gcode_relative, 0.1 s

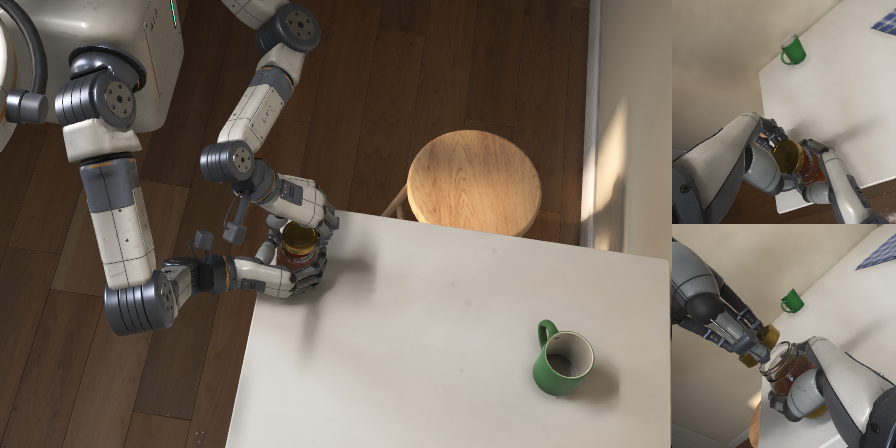R 346 -152 48, 55 81 -19, 83 -56 1, 33, tips 19 22 121, 23 71 123, 4 68 124, -12 73 121, -26 83 109. L 333 -178 127, 0 0 -100, -99 -10 0, 52, tips 16 -14 125, 21 -80 126, 4 -81 125, -12 -75 122, -27 -77 109. Camera 454 -872 1528, -4 46 -89, 99 15 3

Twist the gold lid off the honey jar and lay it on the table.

T1 G91 G1 X1.1 Y-10.0 Z3.6 A-0.2 B-0.1 C-1.9 S17.8
T2 G91 G1 X0.7 Y-0.5 Z1.6 A0.0 B0.0 C-2.6 S36.9
